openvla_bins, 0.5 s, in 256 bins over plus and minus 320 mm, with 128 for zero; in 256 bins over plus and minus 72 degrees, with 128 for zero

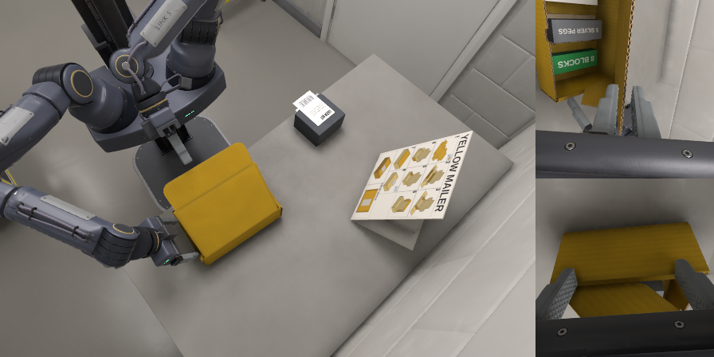R -225 160 884, 37 11 92, -57 -76 32, 100. L -192 -49 775, 42 82 38, 38 22 -90, 13. Base. Camera 964, 0 -39 -92

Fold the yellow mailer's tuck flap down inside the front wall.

128 128 128 128 128 128 232 129 129 124 130 127 129 30 128 128 128
